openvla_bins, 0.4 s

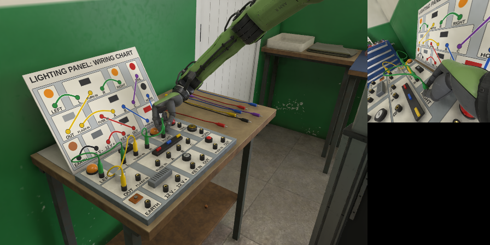R -68 20 948, 4 92 -38, -100 4 1, 0, tips 16 36 124, 17 58 125, 7 45 63, -10 44 55. Camera 1332, 1 -88 -47

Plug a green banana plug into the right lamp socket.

128 127 128 128 127 128 0 127 120 132 126 135 133 128 128 127 128 128 128
